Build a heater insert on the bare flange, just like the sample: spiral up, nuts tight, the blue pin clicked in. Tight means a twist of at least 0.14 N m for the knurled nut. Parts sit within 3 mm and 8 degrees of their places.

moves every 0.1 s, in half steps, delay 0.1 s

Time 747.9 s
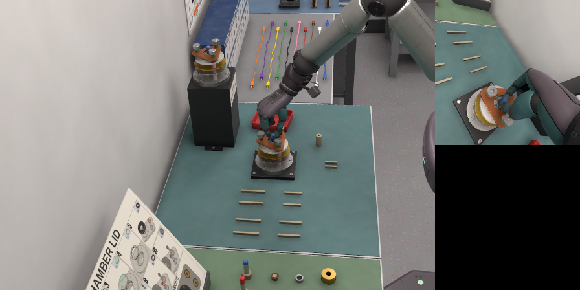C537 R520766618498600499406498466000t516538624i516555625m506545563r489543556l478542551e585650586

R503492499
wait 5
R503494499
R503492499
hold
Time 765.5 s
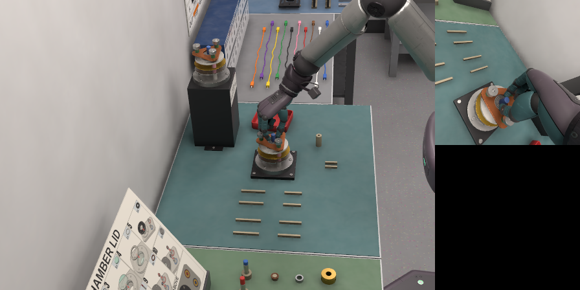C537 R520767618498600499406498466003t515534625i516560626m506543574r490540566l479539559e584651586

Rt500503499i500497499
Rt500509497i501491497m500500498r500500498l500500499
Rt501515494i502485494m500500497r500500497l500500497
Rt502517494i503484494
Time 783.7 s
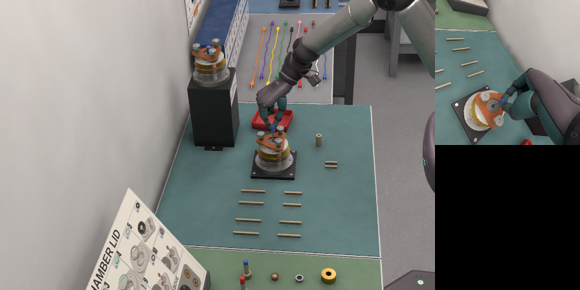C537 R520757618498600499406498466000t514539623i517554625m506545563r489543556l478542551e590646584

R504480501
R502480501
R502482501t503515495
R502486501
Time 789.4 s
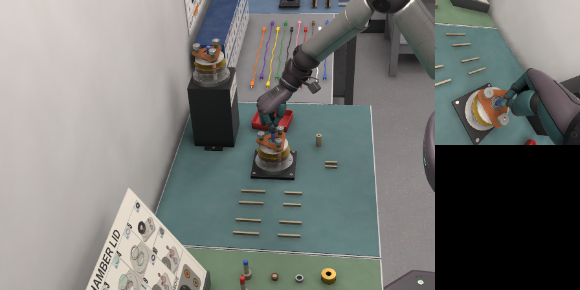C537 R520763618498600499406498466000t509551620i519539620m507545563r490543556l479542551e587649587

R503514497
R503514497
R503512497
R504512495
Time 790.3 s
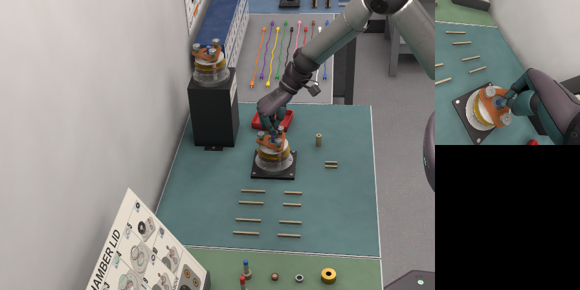C537 R520765618498600499406498466000t509551620i519539620m507545563r490543556l479542551e586650588

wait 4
R502500494
hold
R501496496
R501490496
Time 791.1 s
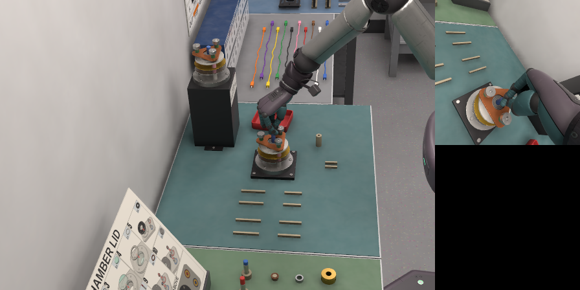C537 R520765618498600500406498466000t509551620i519539620m507545563r490543556l479542551e587649587

R501484496
R503480497r500501500
Rt507506498
R502492501
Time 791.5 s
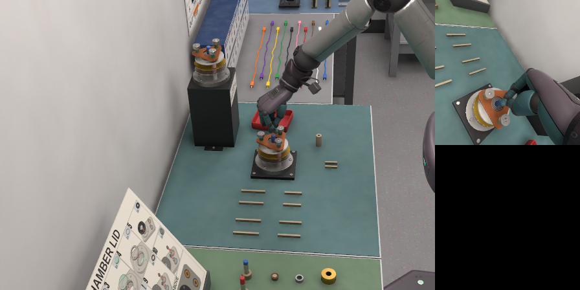C537 R520762618498600499406498466000t509551620i519539620m507545563r490543556l479542551e588648587

hold
hold
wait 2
Rt506500500i499504501m500500502r500499502l500499502
Rt506488503i498515504m500497505r500497506l500498505
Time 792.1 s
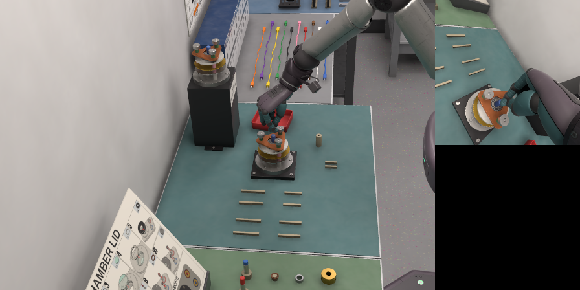C537 R520762618498600499406498466000t509552620i519540620m507545563r490543556l479541552e588648586

Rt505480504i497521505m500499509r500499507l500498507
Rt504479505i496523506m500499508r500498507l500498506
Rr500499505
Rt506487504m500500503l500500502
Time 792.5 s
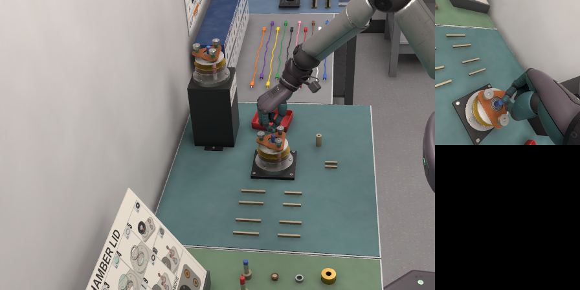C537 R520762618498600499406498466002t512534624i516559625m507543572r490540565l479539559e588648587

Rt503496501
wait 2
R504500501
R502502501
R501504503
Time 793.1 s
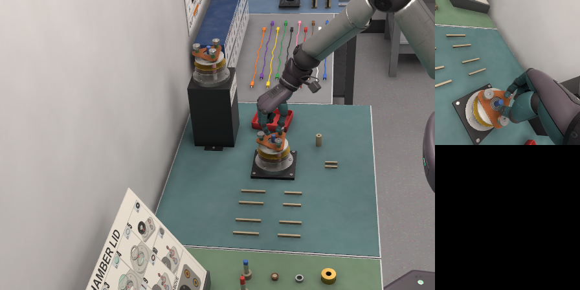C537 R520762618498600499406498466007t515530625i515563625m507543574r490540566l479539560e588648587

R501504503
hold
hold
hold
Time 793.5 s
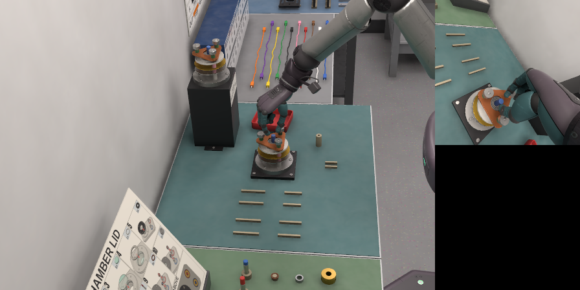C537 R520763618498600499406498466007t515530625i515563625m507543574r490540566l479539560e588648587

R503506499
R503512499
R502518501
R502518501
R502516501
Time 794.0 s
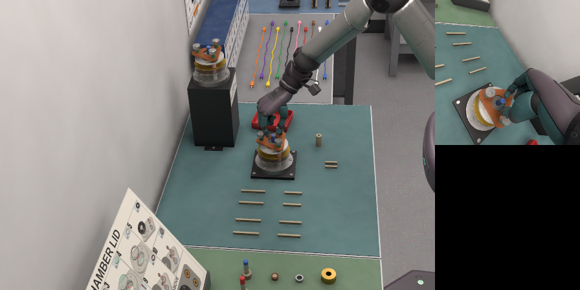C537 R520765618498600499406498466007t515530625i515563625m507543574r490540566l479539560e586650588

R502512501
R502508501
hold
hold
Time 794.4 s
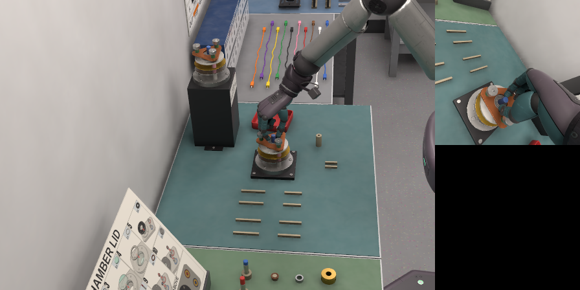C537 R520767618498600499406498466007t515530625i515563625m507543574r490540566l479539560e585650589

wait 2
R503498499t500506500i501496500
hold
Rt500506500i501495500
R503500499t500501499i500496500
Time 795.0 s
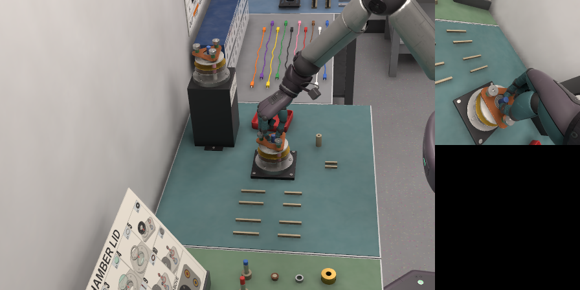C537 R520767618498600499406498466002t515534625i516560626m507543574r490540566l479539560e585650589

Rt500504499i500497499
Rt501508497i501494497m500500498r500500498l500500498
Rt501511497i501493497m500500497r500500497l501500497
Rm500500497
Rm500500497r500500497l501501497
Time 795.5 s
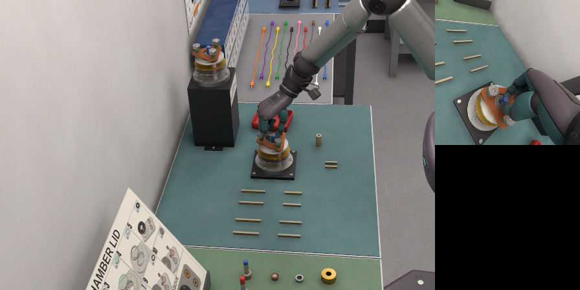C537 R520767618498600499406498466001t515536624i516559625m507543572r490540564l479539557e585650589

Rt501509498i501492498m500500497r500500497
Rm500500497l500500498
Rm500500497r500500497l500500498
hold
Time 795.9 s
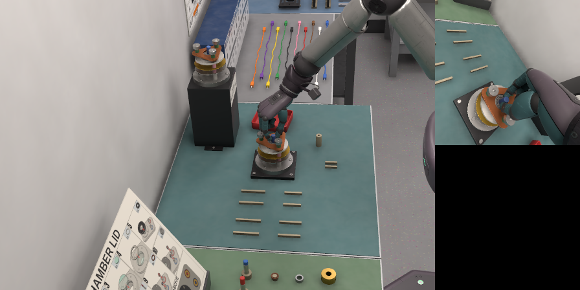C537 R520767618498600499406498466001t515535625i516559625m507544568r490540560l479540555e585650589

R502498501t501509497m500500497r500501497l500501498
hold
R502496501m500500497r500501498l500501498
hold
hold
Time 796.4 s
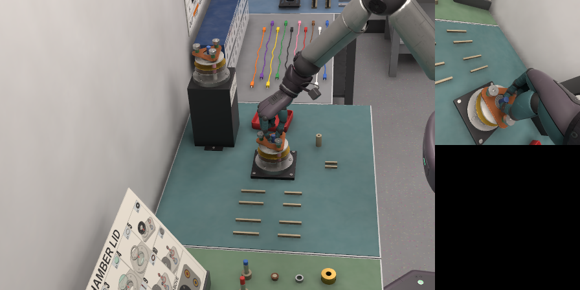C537 R520767618498600499406498466001t515535624i516559625m507544565r490541557l479541552e586650589

R503496499m500501498r500501499l500501499
hold
hold
hold
R502494501
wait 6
R503494499
hold
hold
R502496501t502516494i503485494m500500502l500499501
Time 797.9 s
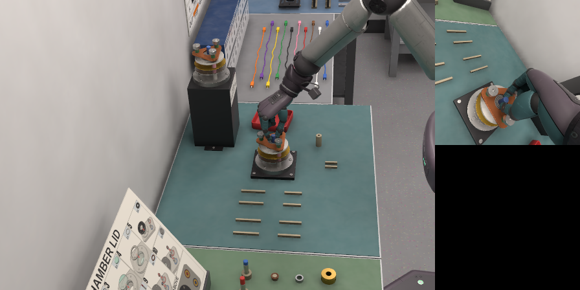C537 R520767618498600499406498466001t515535624i516559625m507545562r490542556l478542551e586650588

R502498501t504526489i505475489r500500501
R502500501t504530486i506472485m500500501r500501500
Rt503523491i504478490
R503500499t501508498i502493498r500500499
Rt500499500i500502500
Rt500497500i500504500
Rt500496500i499504500
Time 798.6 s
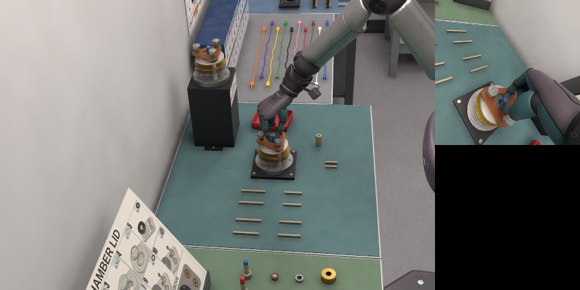C537 R520767618498600499406498466002t515535625i516560625m507545564r490542556l478541552e586650589

hold
Rt501497500i500501500m500500501r500499501
Rm500501503r500500503l500500503
Rt500499500m499501505r500499504l500499503
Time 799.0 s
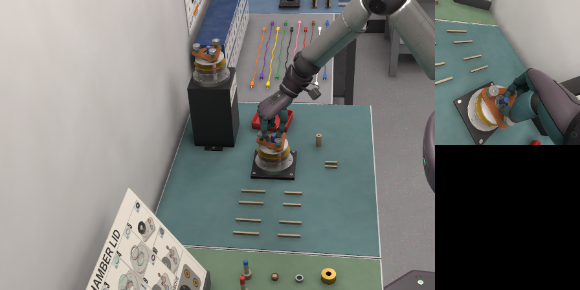C537 R520767618498600499406498466008t515531624i516563625m507545565r490542557l478541552e586650589

Ri499500500m499499507r500499507
Rl501498503
Rm500500503r500499505l501499503
Rm500500502r500500502l501499503
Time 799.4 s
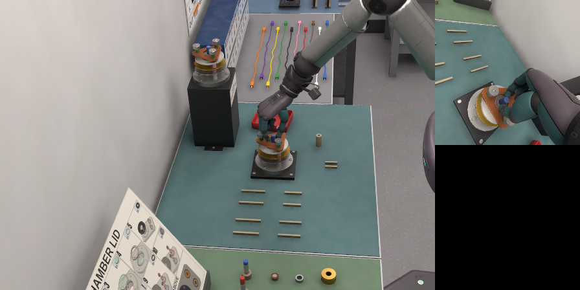C537 R520767618498600499406498466008t515530624i515563625m506544571r490540564l479539557e586650589

Rm500500502r500500502
R502498501l500500502
R502494501m500500502
R502490501
R502482501
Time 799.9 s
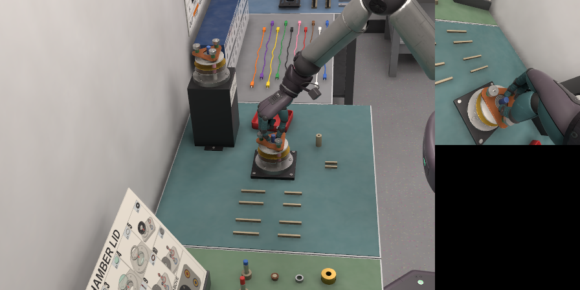C537 R520767618498600499406498466008t515530624i515563625m506544574r490540566l479539559e586650588

R502478501
R502470501
R504466501500502500500t500499500i500502500
R508470507498508499500
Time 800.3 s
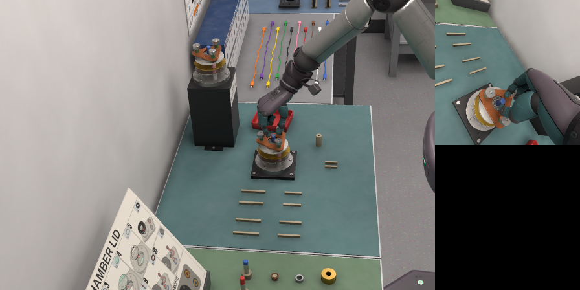C537 R520762618498600500406498466008t515530624i515563625m506544574r490540566l479539559e588648587

R513478511498514499500t500497500i500503500
R517486517498522499500
R520490520501526498500t500496500i499504500
R523492523501530498500e512490485
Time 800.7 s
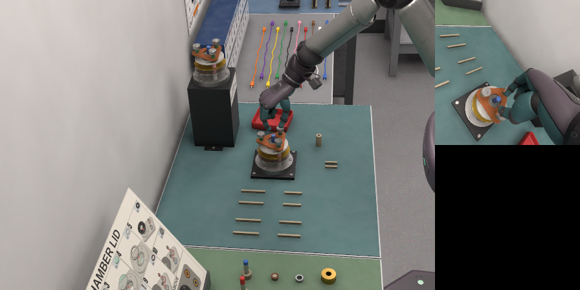C537 R522759620498600499403498477013t515527625i515566625m506544575r490540566l479539559e591645586

R521492525500530500500t500497500i500503500
R518494519500524500500
R513494516500518500500
R510496508
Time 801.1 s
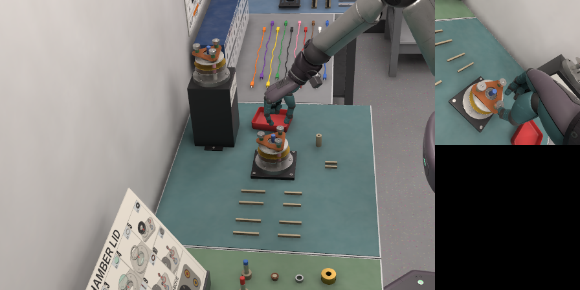C537 R525758624499600499400499493017t515524624i515569625m506544575r490540566l479539559e593644584

hold
R504498501500502500500
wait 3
Rt500496501i500506502m500499504
Rt500485502i501514502m499503520
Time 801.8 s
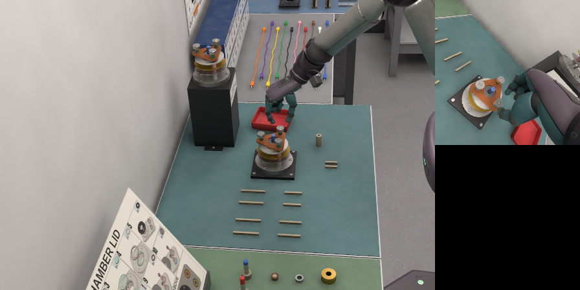C537 R526758625499600499400499495017t515524625i515569625m506544575r490540566l479539559e594643584

Rt500474501i503527501m498524542
Rt501470498i506529498m497554545
Rt501477496i506519497m501555528
Ri506510497m502535509
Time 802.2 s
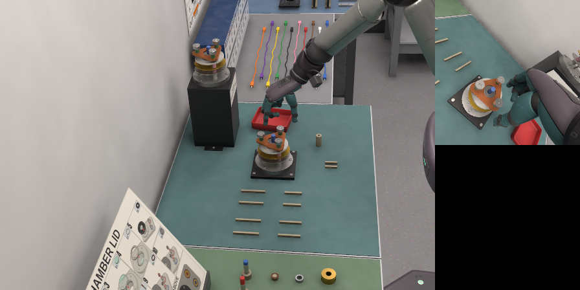C537 R526758625499600499400499495078t515496625i520600626m504579623r490540566l479539559e594643584

Rm502517500
hold
hold
hold
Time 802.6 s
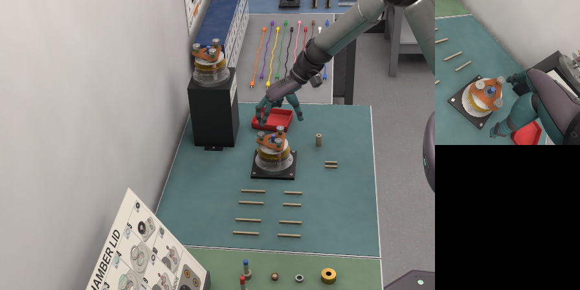C537 R526758625499600499400499495096t515488623i524601626m506606626r490540566l479539559e594643584

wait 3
R502500501t500511502i500497500m500494500
Rt500518502i500491500m500488500
R502502501
R502504501t500512500m500489499
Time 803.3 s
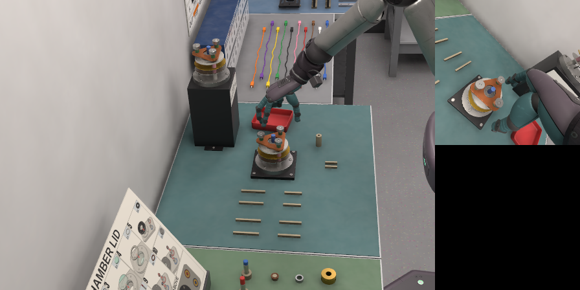C537 R526758625499600499400499495076t515503625i524592627m506596626r490540566l479539559e594643584

R502506501t500512500i500494499m500489500
R503508499t500513500i500491500m500488500
R503510499t500512500i500490500m501488500
R503512499t500510500i500490500m501488500
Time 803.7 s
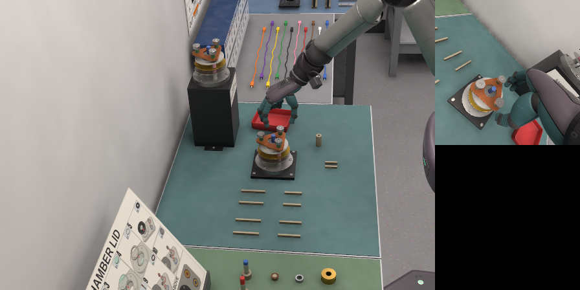C537 R526760625499600499400499495051t515517625i524584626m506582625r490540566l479539559e593644584

R502514501t500502500i500489500m500488500
R502516501t500502500i500489500m500495500
R502518501t500502500i500494500m500496500
R502518501t500503499i500498499m500498499
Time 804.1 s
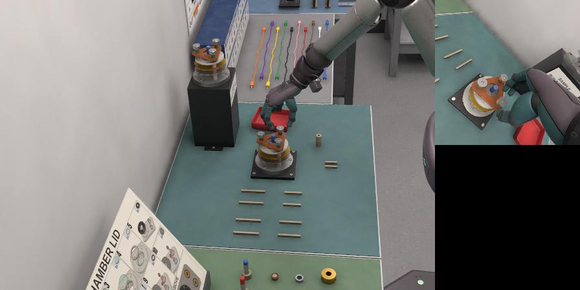C537 R526763625499600499400499495035t515521625i524571626m506572625r490540566l479539559e591645586

R502514501t500511497i500496498m500493498r500500498l500501498
R503508499t500501500i500499500m500499500r499500500l500500501
Rm500501501r499500500l500500501
Rr500500501
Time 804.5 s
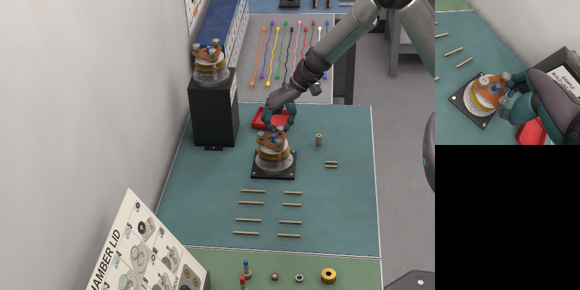C537 R526765625499600499400499495029t515525624i524570625m506569625r490540566l479539560e590646586

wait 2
Rt500506500i500494500m500495500
hold
Ri500494500m500494500
Rt500505500i500494500m500494500
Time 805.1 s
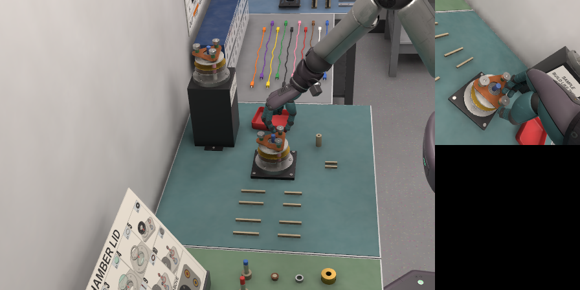C537 R526765624499600499400499495022t515529624i524565626m506566625r490540566l479539560e590646586

Ri500494500m500495500
Rt500504500i500494500m500494500
Rt500505499i499496499m500497499
Rt501517494i498492497m499492496r500500497l500500498
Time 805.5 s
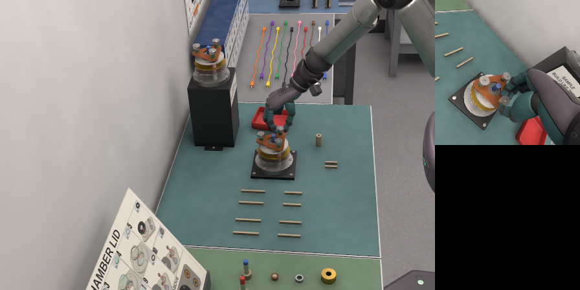C537 R526765624499600499400499495015t515531625i524560626m507561626r490540566l479539560e590646586

R504500501t503528488i497487494m499487493l501500497
Rt504531486i498485493m499486492r500500497
Ri498484494m499485493r500500497l501501497
Ri497484494r500500497
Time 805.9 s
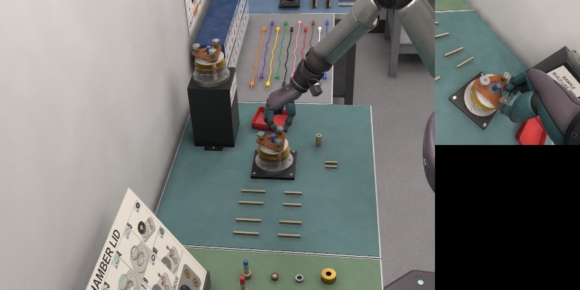C537 R526765624499600499400499495011t515534624i525559625m506560625r490540563l479539557e590646587

Rr500500497l500500498
Rr500500497l500500498
hold
R499498502500506500500m501486493r500501497l500501498
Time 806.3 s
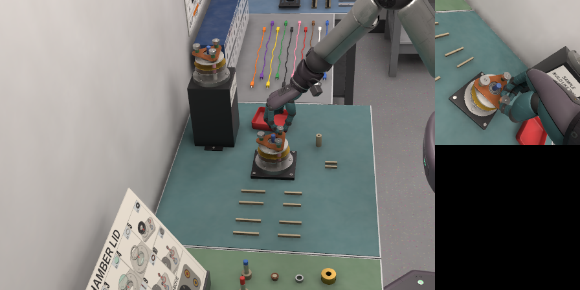C537 R526765624499600499400499495011t515534624i524559625m504559625r490540559l479540554e590646587

R501498503500512500500
R502498501500516500500
R502498501500516500500r500501499l500501498
R502498501500516500500
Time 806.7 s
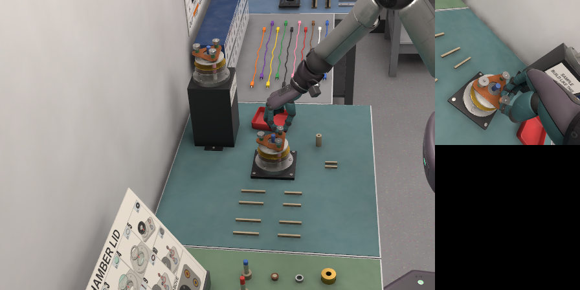C537 R526765624499600499400499502011t514533624i524559625m506560625r490541557l479541552e591646585

R501498503500516500500
R501498503500518500500r499501499
R501498503500518500500
R501498503500518500500
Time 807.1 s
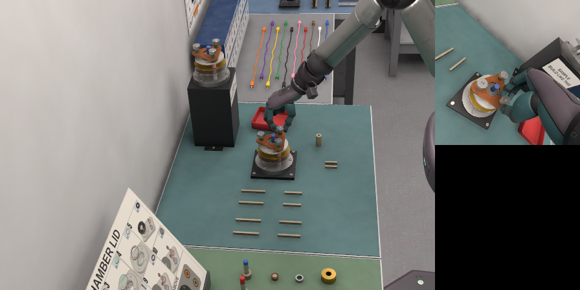C537 R526765624499600499401499512011t513533624i524559625m506560625r490542556l478542551e591645584

R501498503500518500500
R503498503500518500500t508530487
R503498503502516501500
R503498503502514501500
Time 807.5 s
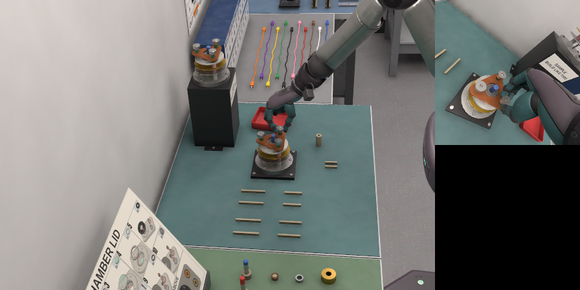C537 R526765624499600499402499522011t511533624i524558625m506561625r490542556l478542551e592645583

R502498505500510500500t510530487
R502498505500508500500
R502498505500506500500
R502498505500506500500t511530487m499484492
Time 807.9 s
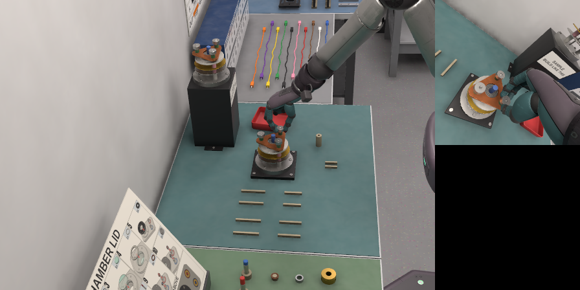C537 R526765624499600499404499526011t511533624i524558625m506561625r490542556l478542551e592644582

R502498505500508500500
Rt512530487
R502498505500508500500
hold
